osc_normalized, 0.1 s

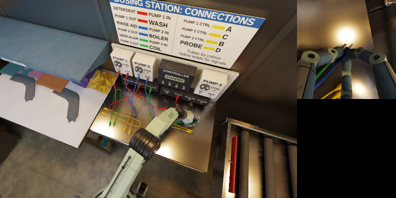R 642 -303 939, 25 -66 -71, -69 -64 35, 9, tips 0 -15 146, 7 4 143, -13 8 146. Base. Camera 199 -141 1909, 44 20 -88, 38 -93 -2

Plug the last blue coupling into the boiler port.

[0.004, -0.001, -0.008, 0.000, 0.000, 0.000, 1.00, 0.000, 0.000, -0.006, 0.000, 0.000, 0.000, 0.000, 0.000, 0.000, 0.000, 0.000, 0.000]
